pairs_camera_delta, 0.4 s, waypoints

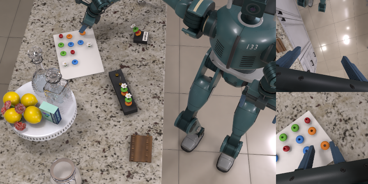R -269 -317 1991, -48 43 77, 16 -82 56, 41. L 406 65 1379, 0 56 83, 84 45 -30, 110. Base. Camera 1526, 0 -56 -83

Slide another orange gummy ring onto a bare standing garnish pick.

R: position x=-6 y=-4 z=+10 rotation rx=-0.1 ry=+0.0 rz=+1.5 | L: position x=+0 y=+0 z=+0
